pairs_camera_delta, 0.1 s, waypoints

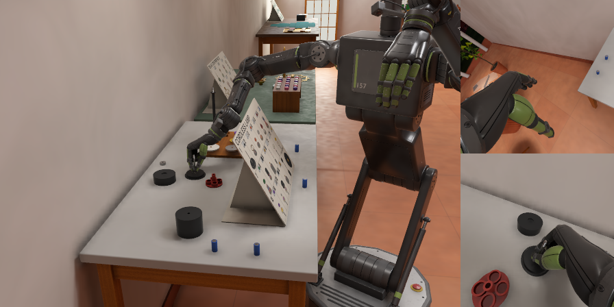R -126 57 1597, -9 100 0, -98 -9 15, 0, tips 16 46 124, 17 53 124, 6 44 67, -10 42 60, -22 41 54. L 353 -127 954, 4 92 40, 64 -33 70, 96, tips 15 12 123, 21 -106 124, 4 -106 125, -13 -107 122, -28 -104 102. Base. Camera 708, -3 -92 -40

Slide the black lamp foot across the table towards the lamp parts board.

R: position x=+10 y=-12 z=+27 rotation rx=-0.8 ry=+5.4 rz=+2.5 thumb thumb_x=+0 thumb_y=+2 thumb_z=+0 index index_x=+0 index_y=-1 index_z=+0 middle middle_x=+0 middle_y=+0 middle_z=-2 ring ring_x=+0 ring_y=+0 ring_z=+0 little little_x=+1 little_y=+0 little_z=-1 | L: position x=+0 y=+0 z=+0 rotation rx=+0.0 ry=+0.0 rz=+0.1 | base forward=+0 left=+0 turn_left=+0.0
